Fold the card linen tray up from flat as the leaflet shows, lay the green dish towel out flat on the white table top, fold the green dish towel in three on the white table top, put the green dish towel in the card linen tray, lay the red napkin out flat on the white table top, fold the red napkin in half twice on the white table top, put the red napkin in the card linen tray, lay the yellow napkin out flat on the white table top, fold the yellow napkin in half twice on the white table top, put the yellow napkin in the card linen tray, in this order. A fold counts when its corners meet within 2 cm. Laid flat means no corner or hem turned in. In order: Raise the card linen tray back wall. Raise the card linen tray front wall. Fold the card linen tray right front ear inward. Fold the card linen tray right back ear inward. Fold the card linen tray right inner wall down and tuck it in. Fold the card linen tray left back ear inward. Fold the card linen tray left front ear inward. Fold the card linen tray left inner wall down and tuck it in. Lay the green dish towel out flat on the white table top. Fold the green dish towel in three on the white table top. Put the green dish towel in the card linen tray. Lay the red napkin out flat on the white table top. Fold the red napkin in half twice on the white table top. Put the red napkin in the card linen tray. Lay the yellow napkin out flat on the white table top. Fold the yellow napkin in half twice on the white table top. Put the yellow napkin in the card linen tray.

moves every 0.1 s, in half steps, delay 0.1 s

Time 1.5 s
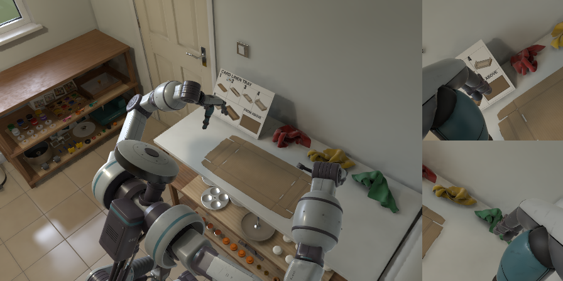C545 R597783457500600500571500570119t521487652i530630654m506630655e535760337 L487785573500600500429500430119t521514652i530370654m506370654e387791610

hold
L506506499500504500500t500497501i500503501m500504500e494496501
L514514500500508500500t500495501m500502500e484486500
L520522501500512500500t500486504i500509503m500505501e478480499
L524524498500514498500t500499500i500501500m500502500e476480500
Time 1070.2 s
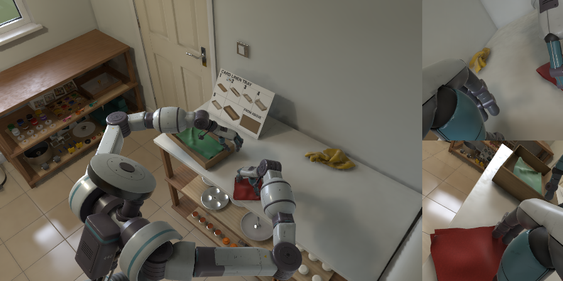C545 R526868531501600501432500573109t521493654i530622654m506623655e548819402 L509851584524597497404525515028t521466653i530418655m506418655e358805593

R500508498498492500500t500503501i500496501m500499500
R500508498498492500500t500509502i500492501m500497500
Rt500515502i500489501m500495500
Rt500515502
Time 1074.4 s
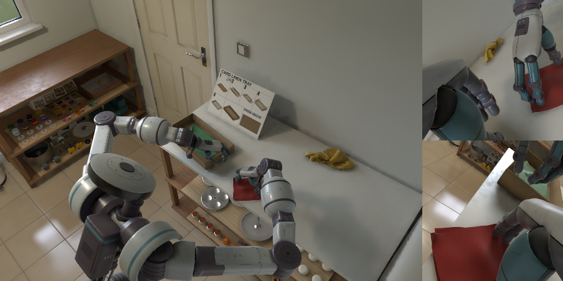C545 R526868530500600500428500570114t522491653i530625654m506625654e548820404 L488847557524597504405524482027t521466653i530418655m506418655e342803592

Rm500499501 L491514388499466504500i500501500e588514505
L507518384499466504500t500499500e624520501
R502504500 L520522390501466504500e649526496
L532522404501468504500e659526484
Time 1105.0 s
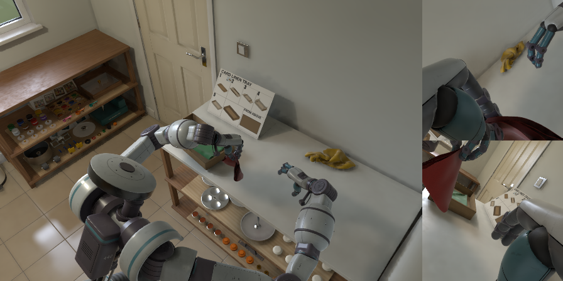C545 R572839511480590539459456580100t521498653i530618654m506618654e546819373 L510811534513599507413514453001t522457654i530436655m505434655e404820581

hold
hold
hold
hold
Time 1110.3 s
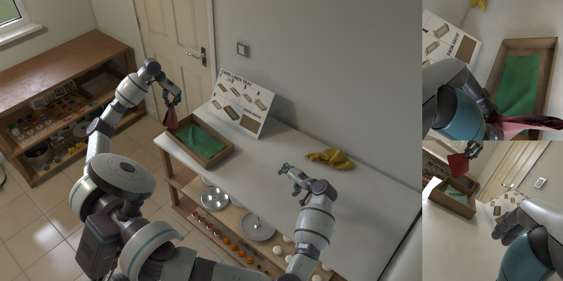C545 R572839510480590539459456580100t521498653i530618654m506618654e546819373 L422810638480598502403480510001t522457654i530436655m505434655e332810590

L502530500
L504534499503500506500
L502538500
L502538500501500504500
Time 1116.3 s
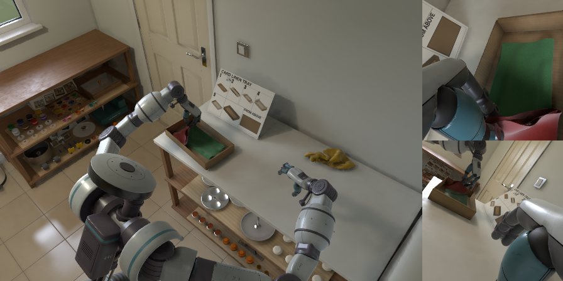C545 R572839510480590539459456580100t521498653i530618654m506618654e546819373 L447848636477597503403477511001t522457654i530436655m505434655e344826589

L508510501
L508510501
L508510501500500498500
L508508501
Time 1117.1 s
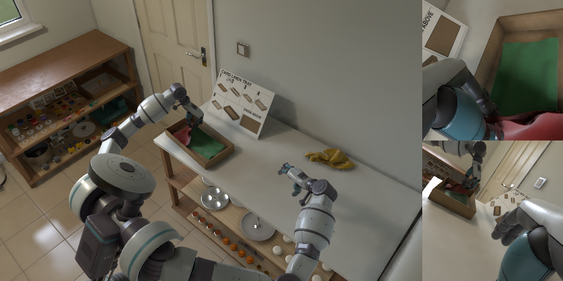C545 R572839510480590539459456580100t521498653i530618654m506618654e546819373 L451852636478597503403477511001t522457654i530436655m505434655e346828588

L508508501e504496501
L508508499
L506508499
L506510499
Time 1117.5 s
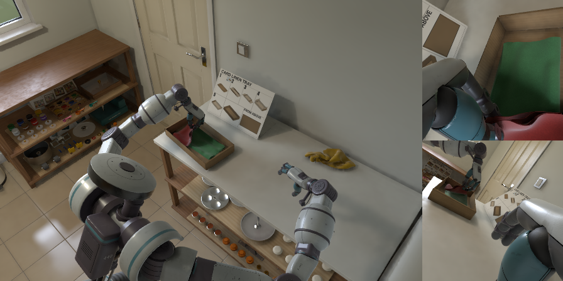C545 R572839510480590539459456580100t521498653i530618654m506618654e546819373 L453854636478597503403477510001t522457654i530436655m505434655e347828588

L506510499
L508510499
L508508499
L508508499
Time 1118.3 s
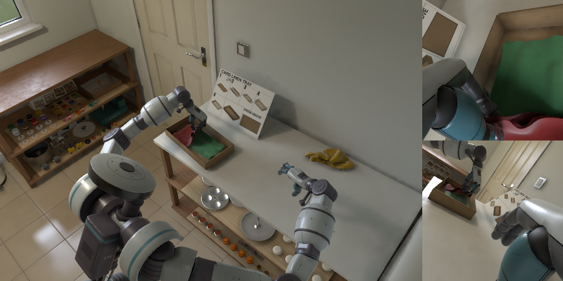C545 R572839510480590539459456580100t521498653i530618654m506618654e546819373 L456858636478597503403477511001t522457654i530436655m505434655e350829588

L506508501
L508510501
L508510499
L508510499
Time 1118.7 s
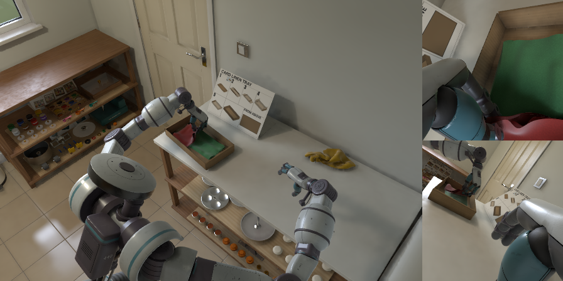C545 R572839510480590539459456580100t521498653i530618654m506618654e546819373 L457860636478597503403478510002t522457654i530436655m505434655e351830588

L508508499
L506508499
L504506499
hold
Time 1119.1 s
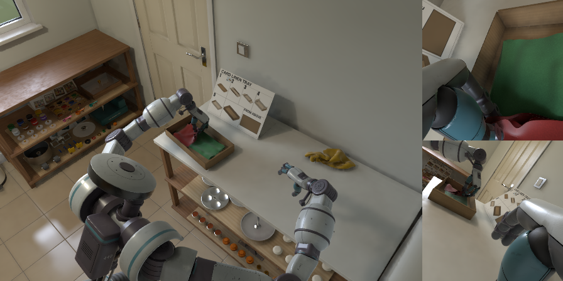C545 R572839510480590539459456580100t521498653i530618654m506618654e546819373 L458862636478597503403477510002t522457654i530436655m505434655e352831588

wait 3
L502500498500500498500
L503500495499500496500t501485496i499509497
L505498495499500494500t500491497i499502498m500499499
L508498497499500494500t500493498i500496500
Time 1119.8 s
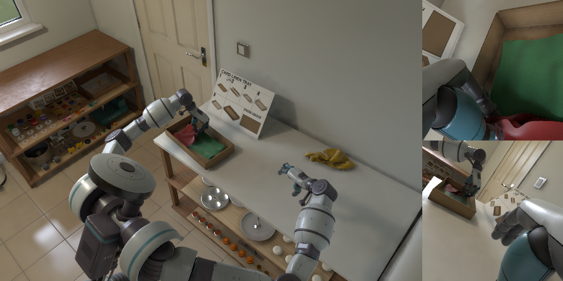C545 R572839510480590539459456580100t521498653i530618654m506618654e546819373 L459862635479598503403479511002t522457654i530436655m505434655e351832588

L510500497499500494500t500497499i500490501m500495500
L510500497499500494500t500493499i500493500m501499500
L510496497499500492500t500497498i500490498m501496500
L510490498498500490500t500495499i500491498m500501500
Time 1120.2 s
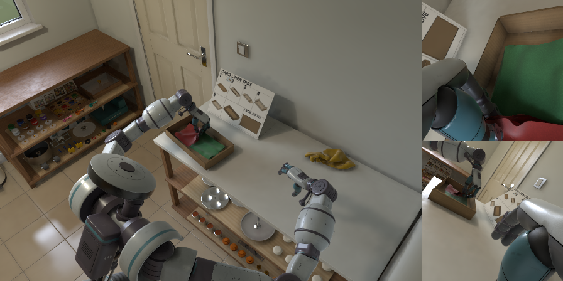C545 R572839510480590539459456580100t521498653i530618654m506618654e546819373 L461861634483599502402483511004t521455654i530431657m506430655e351833587

L514486498499500492500t500501499i501491497m500498500
L516482498499500492500t500503500i500498500m500498500
L518476497499500494500t500508500i500500501m500494500
L514472498499500494500t500506500i500502501m500496500
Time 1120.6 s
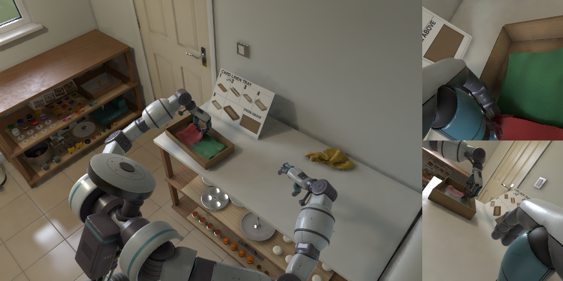C545 R572839510480590539459456580100t521498653i530618654m506618654e546819373 L464859634489599501401489511008t521454653i530423653m506429655e351833587

L510468498t500507500i500498500m500494500
L504468499t500502500i500499500m500498500
L502468500t500505500i500496500m500496500
L500468500500500502500t500502500i500498500m500498500
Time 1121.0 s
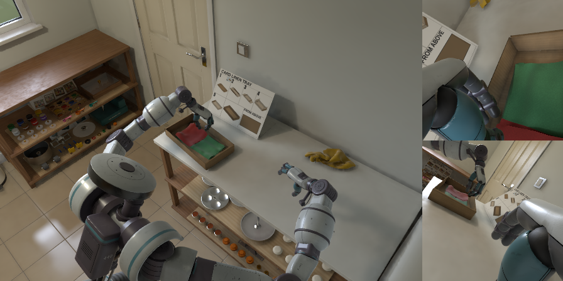C545 R572839510480590539459456580100t521498653i530618654m506618654e546819373 L466853633492600501401492511018t521461653i530422654m506422654e353832588

L500468500t500505500i500496500m500495500
L500470500501500504500t500502500i500498500m500498500
L498474500501500504500t500503500i500497500m500497500
L496476503501500504500
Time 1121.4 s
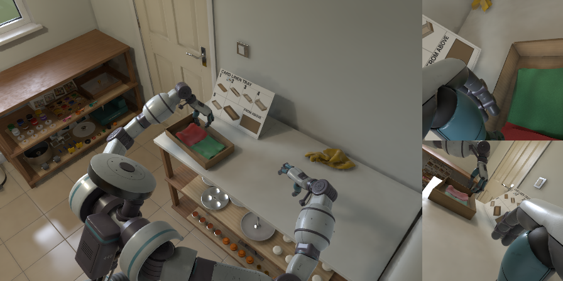C545 R572839510480590539459456580100t521498653i530618654m506618654e546819373 L466846633490600501401490511026t521465653i530419654m506418654e355829589

L492480501501500504500t500502500e499482506
L492482501501500504500i500499500m500499500
L492480501
L492482501500500502500
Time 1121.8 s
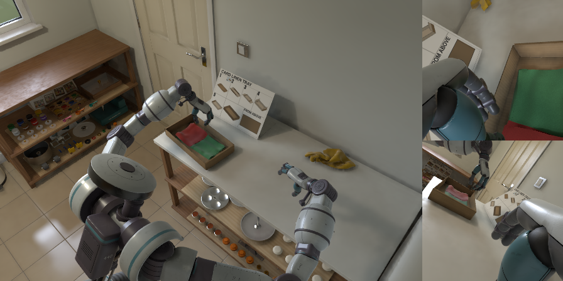C545 R572839510480590539459456580100t521498653i530618654m506618654e546820373 L465842634487599502401487511029t521467653i530417654m506417655e355825590

hold
L498496500
hold
hold
R507496505500506500500t500501500i500497500m500499500 L516490483499498496500
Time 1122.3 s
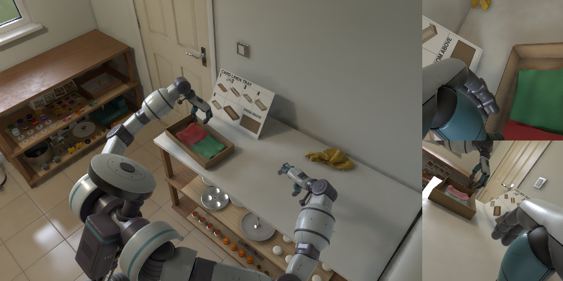C545 R572839510480590539459456580100t521498653i530618654m506618654e546820373 L464839634487599502402486511030t521467653i530417654m506417655e355824590

R514494512498510500500t501506501i500495501m500498500 L533478467499498492500
R519492515498512500500t500503500i500497500m500497500 L543472453498498490500
R521494515498514500500t500504500i500497500m500498500 L545474451498496490500
R521496519500514500500t500499500i500499500 L549476448500496488500
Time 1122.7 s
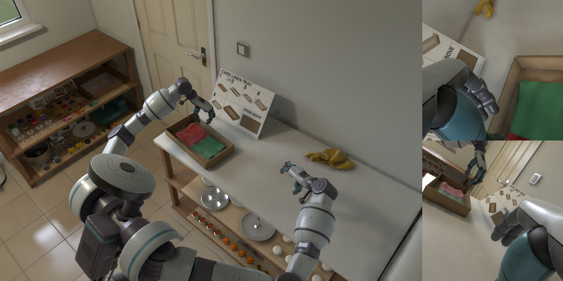C545 R575838512482590539463457583093t521502654i530614655m506617654e546819374 L469836628491600501401491510030t521467653i530417654m506417655e357825590

R521496521500516498500t500502500i500497500m500496500 L551476448500496488500
R524496525498518498500t500501500m500499500e503486510 L554478445498496486500
R526494526498518498500t500506500i500495500m500498500e505484509 L560482442498494484500
R529494530498520498500t500500499i500498500m500498500e504486516 L568486439500494484500e523516494
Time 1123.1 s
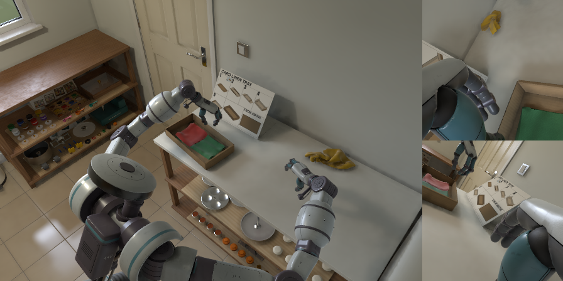C545 R580837517487591540473458587089t521503654i530611655m506614654e547818376 L480831617499600501400499506030t521467653i530417654m506417655e361827589

R531500534498522498500t500503500i500496500m500495500e505490517 L573494436500494484500e529518494
R536496537500526498500t500504500i500496500m500495500 L582492439500494484500e539516490
R538502539498528498500t500505500i500495500m500495500 L588504442500492486500e551524488
R539500543498530498500t500504500i500495500m500495500 L598508451500492484500e561522487
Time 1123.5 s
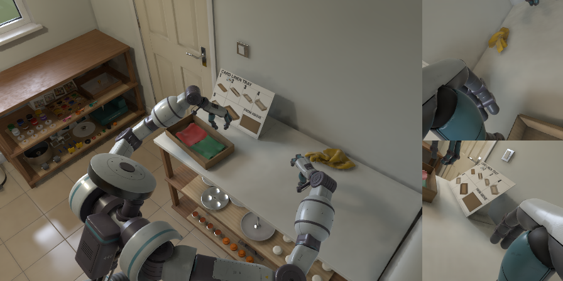C545 R586837523493592540487460591081t521507653i530607655m506610654e548815380 L495829604510600500401510502030t521467653i530417654m506417655e367831588

R539504545498530498500t500504500i500495500m500495500 L603516456500492486500
R539504545498530498500t500504500i500496500m500495500 L603518462500492486500
R537504543498530498500t500504500i500496500m500495500 L601518462502490486500
R533508542498532498500t500504500i500497500m500495500 L594520463502492486500
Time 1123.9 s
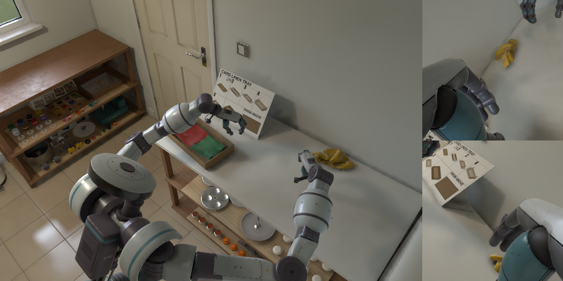C545 R595837532501592538506462592070t521512653i530601655m506604654e549812386 L516831595519598500402519496030t521467653i530417654m506417655e381835584

R531510542499532496500t500504500i500496500m500495500 L586520467502492486500
R527514542499530496500t500504500m500495500 L577524472502494486500
R524516541502528498500t500504500i500496500m499495500e503486532 L571526473504494487500
R522516541502526498500t500504500 L563528474502494490500
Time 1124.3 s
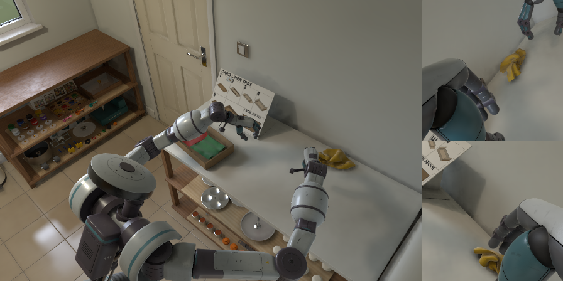C545 R602839541509593536525463590060t521517653i530597655m506598654e550809393 L535834588528596502404528491030t521467653i530417654m506417655e393840579

R522516539500524498500t500504500i500497500m500497500 L559526473502494490500
R518516538500524498500t500499500i500499500m501500500 L553524476502496490500
R517516534500522498500t500504500i500497500m500498500 L545522479502496490500
R509512521502514498500t500501500i500499500m500499500 L526514488
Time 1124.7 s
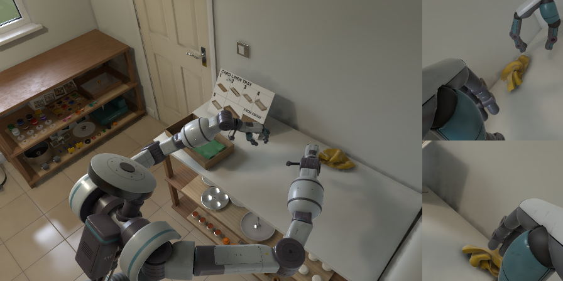C545 R606842549515593534540463584053t521520653i530594655m506594654e550808401 L548839582534594504407535488030t521467653i530417654m506417655e401844574

R503506508t500503500i500499500 L510506497
Ri500501500
hold
hold
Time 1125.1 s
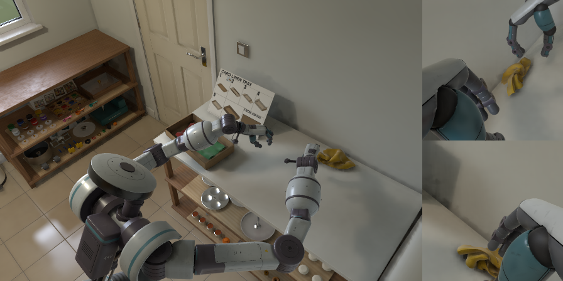C545 R608844551518593533545462581050t521522653i530592655m506593654e550809404 L551841581537593505408537487030t521467653i530417654m506417655e403846572

hold
L500502502
R500502500
hold
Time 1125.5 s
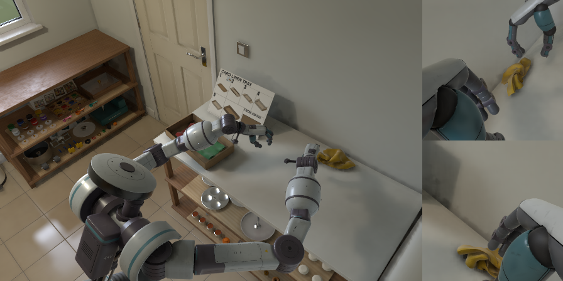C545 R608844552518593533545462581050t521523653i530593655m506593654e550809404 L551841581537593505408537487030t521467653i530417654m506417655e403846572

hold
hold
Le492482513
Le482458527
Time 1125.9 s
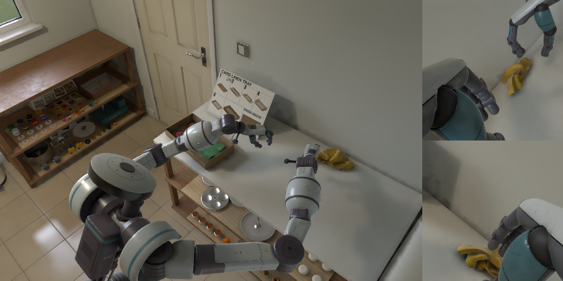C545 R608844551518593533545462581050t521523653i530593655m506593654e550809404 L551841581537593505408537487030t521467653i530417654m506417655e403846572

Le475442536
L500500500e475438536
Le477436534
Le480434529
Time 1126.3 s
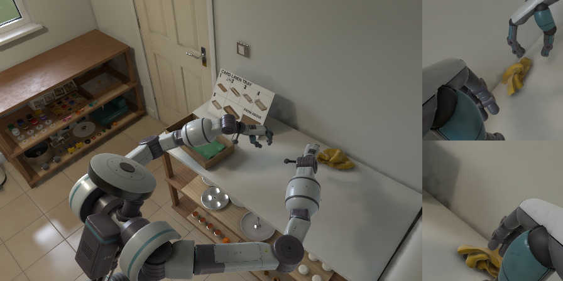C545 R608844552518593533545462581050t521523653i530593655m506593654e550809404 L551842581537593506408537487030t521467653i530417654m506417655e399836578

Le482432527
Le483432523
Le487434520
Le489432518
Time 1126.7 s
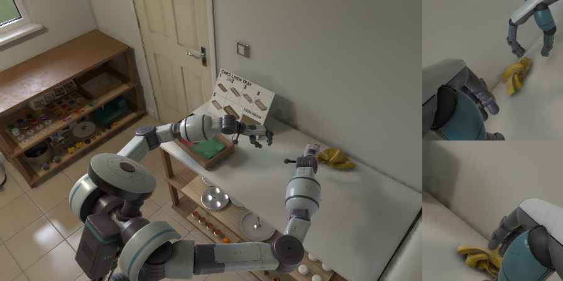C545 R608844551518593533545462581050t521523653i530593655m506593654e550809404 L551842581537593506408537487030t521467653i530417654m506417655e395822584

R500502500498500500500 Le492432515
Le494430511
Le495446507
hold
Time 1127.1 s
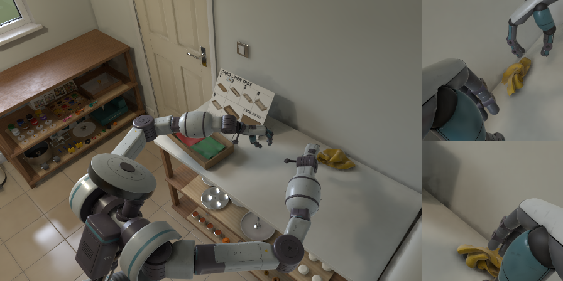C545 R608844552518593533545463581050t521523653i530593655m506593654e550809404 L551842581537593506408538487030t521467653i530417654m506417655e393808587

hold
hold
hold
hold
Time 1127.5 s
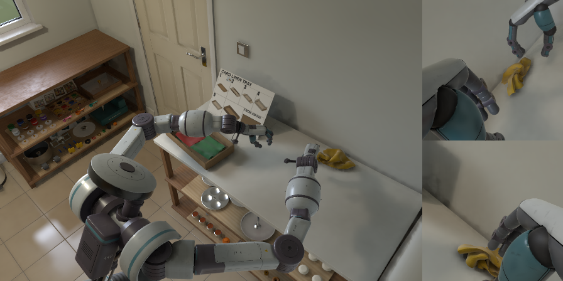C545 R608844552518593533545463581050t521523653i530593655m506593654e550809404 L551842581537593505408537487030t521467653i530417654m506417655e393805587

B500498500
B500492500
B500484500
B500476500
B500471500
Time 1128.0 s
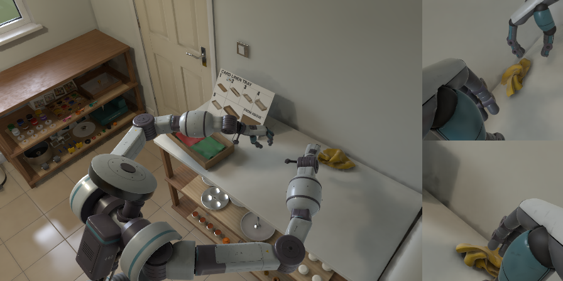C545 R609844550518593532545463581050t521523653i530593655m506593654e552809402 L553841580537593505408538487030t521467653i530417654m506417655e395805585

B500470500
L500500500 B500473500
B500480500
B500489500
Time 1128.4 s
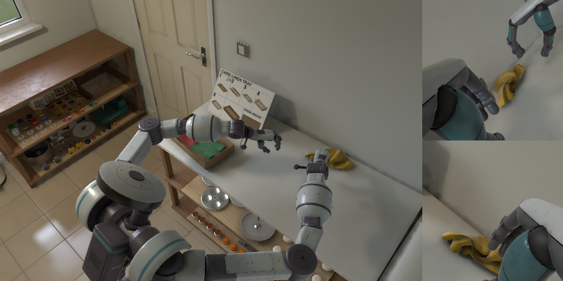C545 R618844541518593533545463581050t521523653i530593655m506593654e560809394 L562841570537593506408537487030t521467653i530417654m506417655e404805577

hold
hold
hold
hold
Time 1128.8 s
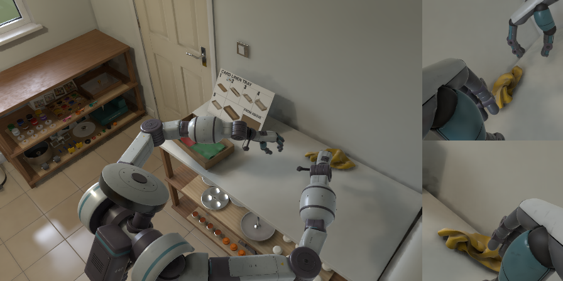C545 R620844539518593533545463581050t521523653i530593655m506593654e562809391 L564841569537593506408537487030t521467653i530417654m506417655e405805575

hold
R502500498
hold
hold
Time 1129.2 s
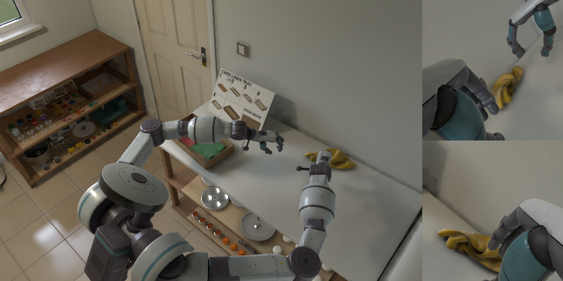C545 R620844539518593533545463581050t521523653i530593655m506593654e562809392 L564841569537593505408537487030t521467653i530417654m506417655e405805575

hold
hold
L518502511494494501500t500501500i500499500m500499500
L538504525486488500500t500502500i500498500m500498500
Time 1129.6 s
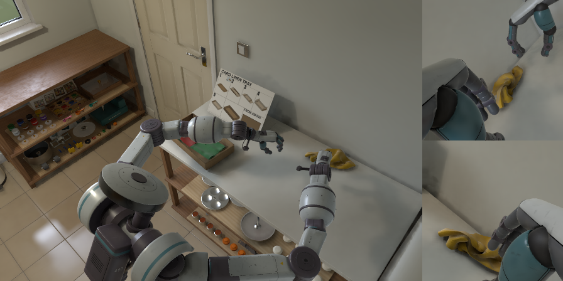C545 R620844539518593533545463581050t521523653i530593655m506593654e562809392 L564841569537593505408537487030t521467653i530417654m506417655e405805575

L553508528482484501500
L555510530482482501500t500502500i500498500m500498500
L559510529480480501500e561502475
L562508533478478499500t501502500i500498500m500498500
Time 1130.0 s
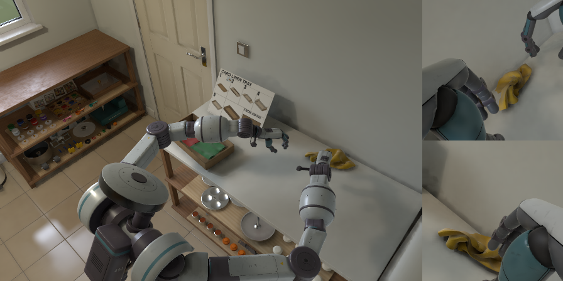C545 R620844539518593532545463581050t521523653i530593655m506593654e562809391 L573843574536593498410534474034t521469653i530415654m506415655e415807571

L563510531478478499500
L561516529475476498500t500503501i500498500m500498500
L561520529475474494500
L559524527474472492500t500503500i500498500m500498500
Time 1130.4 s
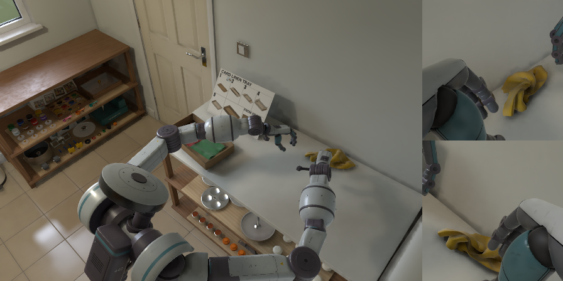C545 R620844539518593533545463581050t521523653i530593655m506593654e562809391 L585845579537592487415528455038t521471653i530413654m506412655e429809564

L556526524476472489500t500501500e556514459
L554526520476472489500e553512460
L549526515478474489500t500501500i500499500m500499500
L542530508478476491500m500499500
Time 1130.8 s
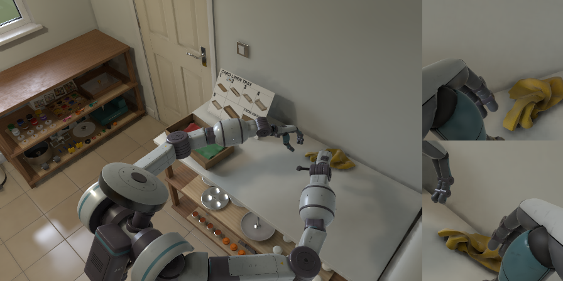C545 R620844539518593533545463581050t521523653i530593655m506593654e562809392 L597850584545586478427522435042t521473653i530411654m506411655e441812556

L539528502485480494500
L536530499491486495500
L536534495
L532536495500496498500
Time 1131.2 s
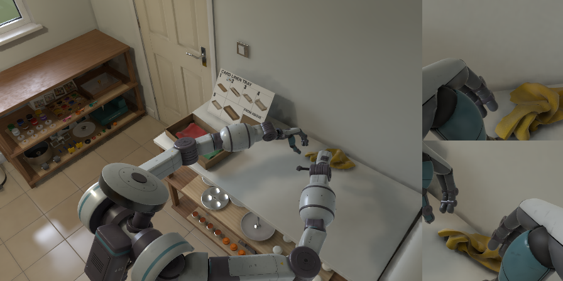C545 R620844539518593533545463581050t521523653i530593655m506593654e562809392 L606856584552581474437515424044t521474653i530410654m506410655e450815547

L521524495
hold
L500500502
hold
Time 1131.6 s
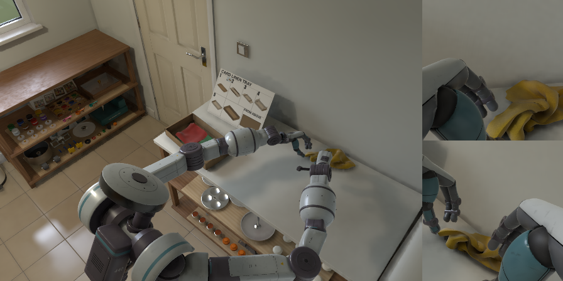C545 R620844539518593533545463581050t521523653i530593655m506593654e562809391 L610861583553581474438516423044t521474653i530410654m506410655e456817541

hold
hold
hold
L500500498
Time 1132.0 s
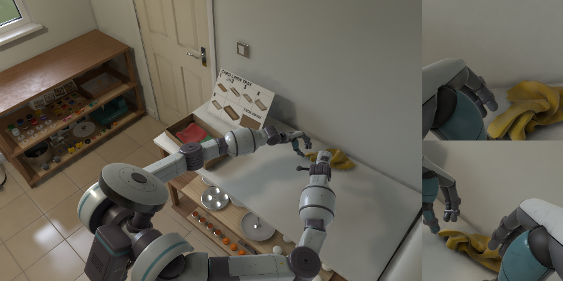C545 R620844539518593533545463581050t521523653i530593655m506593654e562809391 L610861583553581474438516423044t521474653i530410654m506410655e456817541

L500498498
hold
hold
hold
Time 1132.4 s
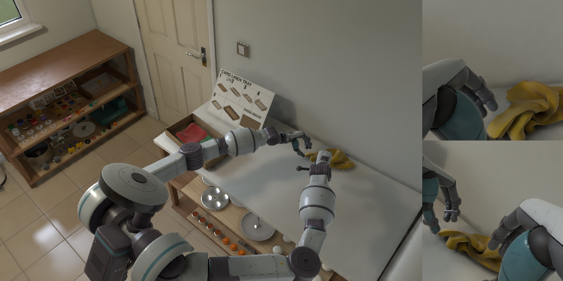C545 R620844539518593533545463581050t521523653i530593655m506593654e562809391 L610861583553581474438516423044t521474653i530410654m506410655e456817541

L502504498502502502500
L504510497503504504500
L507514495505506507500
L507516495505506507500
L509512495507504507500
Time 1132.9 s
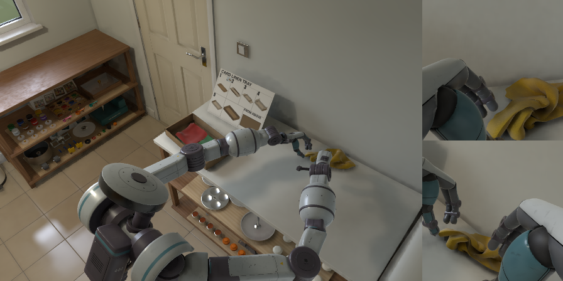C545 R620844539518593533545463581050t521523653i530593655m506593654e562809392 L611863583550583475436516425044t521474653i530410654m506410655e458817538

L508514497507504507500
L510512497507504507500
L508512497505504505500t500498500i500501500m500502500
L503506495m500501500
